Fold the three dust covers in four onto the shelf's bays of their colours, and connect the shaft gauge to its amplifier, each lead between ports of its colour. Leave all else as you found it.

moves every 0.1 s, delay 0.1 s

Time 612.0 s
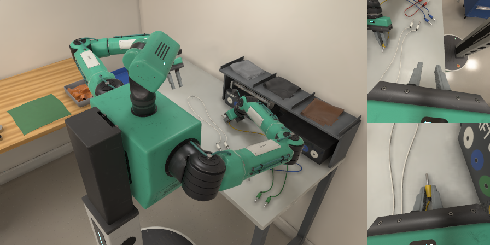C540 R553761570465581547580500559013e592701453 L493710564530581449414500449029e384671580

R500493497500504500500
R500486496501508500500
R501482495501511500500
R502482494500513500500
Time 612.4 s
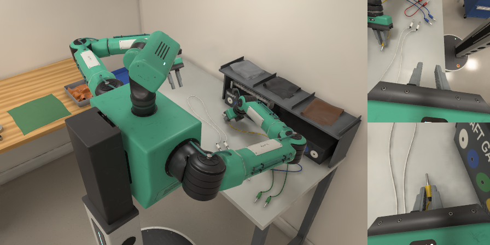C540 R553758570469581551585500552013e593699452 L493710564530581449414499449029e384671580

R503486494500514500500
R504491495500516500500
R505495494500517500500e504489498
R505496494500518500500e502490501
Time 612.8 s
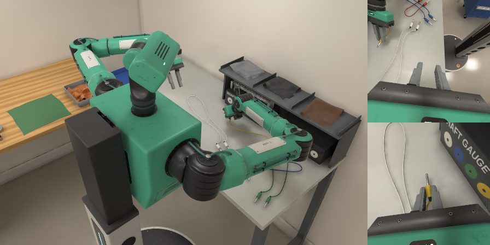C540 R555753567481581556595500533013e596693449 L493710564530581449414500449029e384671580

R505497493499518500500
R504497493499518500500
R505498493500518500500
R505498493500518500500
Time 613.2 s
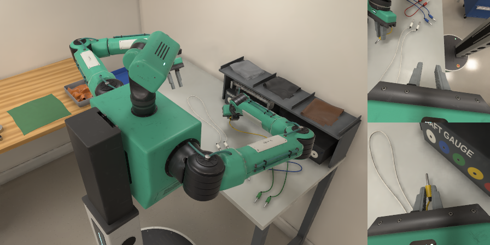C540 R557752565496581559600500507013e598690449 L493710564530581449414500449029e384671580

R505498493500518500500
R505497493500518499500
R505497492500518499500
R504497492500518500500e496501506
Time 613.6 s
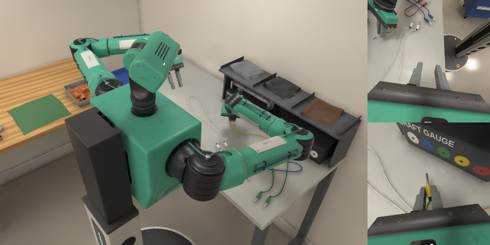C540 R559751563512581558598500480013e597692449 L493710564530581449414500449029e384671580

R504498492499518500500
R505498492499518500500
R506498493500517500500
R508499495500518500500
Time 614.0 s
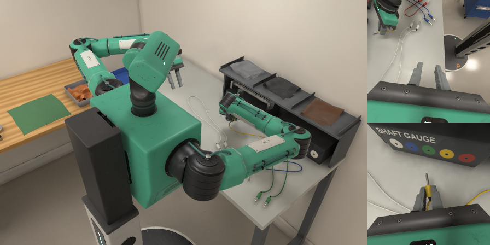C540 R562751560526581553589500455013e596692451 L493710564530581449414500449029e384671580

R510500499500518499500
R512501502500518499500e490501514
R514501504500517500500
R515501506500515500500
